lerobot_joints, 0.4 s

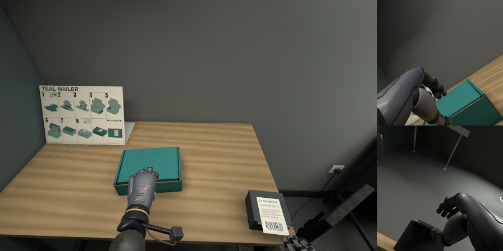R joints -44 14 5 97 1 70 15, 297 -267 945, 97 23 -9, 8 3 100, 36, tips 15 21 124, 21 72 125, 4 72 125, -12 73 122, -28 75 109. L joints -7 26 -40 134 -50 -57 59, 453 122 1025, 71 1 -71, -71 -1 -71, 47, tips 8 11 122, 21 -51 125, 5 -50 125, -13 -48 121, -28 -48 109. Torso joints 799. Base. Camera 135 2 1521, 77 2 -64, 3 -100 0
{"right_j1.pos": -43.7, "right_j2.pos": 14.0, "right_j3.pos": 5.3, "right_j4.pos": 96.9, "right_j5.pos": 0.7, "right_j6.pos": 69.6, "right_j7.pos": 15.2, "right_grip.pos": 37, "right_thumb_x.pos": 14.7, "right_thumb_y.pos": 21.2, "right_thumb_z.pos": 124.2, "right_index_x.pos": 21.1, "right_index_y.pos": 72.1, "right_index_z.pos": 125.1, "right_middle_x.pos": 4.0, "right_middle_y.pos": 71.9, "right_middle_z.pos": 125.0, "right_ring_x.pos": -12.1, "right_ring_y.pos": 73.1, "right_ring_z.pos": 121.5, "right_little_x.pos": -27.6, "right_little_y.pos": 75.1, "right_little_z.pos": 109.4, "left_j1.pos": -7.5, "left_j2.pos": 25.8, "left_j3.pos": -39.7, "left_j4.pos": 134.1, "left_j5.pos": -50.3, "left_j6.pos": -57.4, "left_j7.pos": 59.4, "left_grip.pos": 48, "left_thumb_x.pos": 7.7, "left_thumb_y.pos": 10.9, "left_thumb_z.pos": 122.5, "left_index_x.pos": 20.8, "left_index_y.pos": -50.7, "left_index_z.pos": 125.4, "left_middle_x.pos": 4.5, "left_middle_y.pos": -50.4, "left_middle_z.pos": 125.0, "left_ring_x.pos": -13.2, "left_ring_y.pos": -48.2, "left_ring_z.pos": 121.0, "left_little_x.pos": -28.4, "left_little_y.pos": -47.8, "left_little_z.pos": 108.8, "t1.pos": 799.4, "forward.pos": 0.0, "left.pos": 0.0, "turn_left.pos": 0.0}

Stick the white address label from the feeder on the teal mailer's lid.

{"right_j1.pos": -43.1, "right_j2.pos": 13.8, "right_j3.pos": 5.6, "right_j4.pos": 96.0, "right_j5.pos": 1.0, "right_j6.pos": 70.2, "right_j7.pos": 15.0, "right_grip.pos": 37, "right_thumb_x.pos": 14.6, "right_thumb_y.pos": 21.5, "right_thumb_z.pos": 124.2, "right_index_x.pos": 21.0, "right_index_y.pos": 72.1, "right_index_z.pos": 124.9, "right_middle_x.pos": 4.0, "right_middle_y.pos": 72.3, "right_middle_z.pos": 125.0, "right_ring_x.pos": -12.1, "right_ring_y.pos": 73.0, "right_ring_z.pos": 121.5, "right_little_x.pos": -27.5, "right_little_y.pos": 74.8, "right_little_z.pos": 109.4, "left_j1.pos": -7.5, "left_j2.pos": 25.8, "left_j3.pos": -39.7, "left_j4.pos": 134.1, "left_j5.pos": -50.3, "left_j6.pos": -57.4, "left_j7.pos": 59.4, "left_grip.pos": 48, "left_thumb_x.pos": 7.8, "left_thumb_y.pos": 10.4, "left_thumb_z.pos": 122.1, "left_index_x.pos": 20.8, "left_index_y.pos": -50.6, "left_index_z.pos": 126.0, "left_middle_x.pos": 4.5, "left_middle_y.pos": -50.6, "left_middle_z.pos": 125.1, "left_ring_x.pos": -13.3, "left_ring_y.pos": -47.3, "left_ring_z.pos": 120.6, "left_little_x.pos": -28.8, "left_little_y.pos": -47.5, "left_little_z.pos": 108.8, "t1.pos": 799.4, "forward.pos": 0.0, "left.pos": 0.0, "turn_left.pos": 0.0}
